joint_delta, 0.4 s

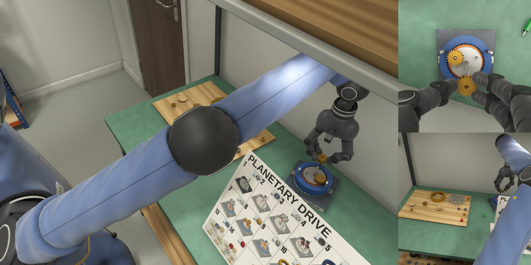R joints 136 23 -147 64 -81 51 3, 910 -412 135, 0 0 -100, -34 94 0, 19, tips 0 -21 176, 15 20 178, -15 21 178. Torso joints 340. Base. Camera 293 -747 844, 34 62 -71, 87 -49 -2

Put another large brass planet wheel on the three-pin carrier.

R486520521526520468530486t500513495i500490496m500490497 B500500500
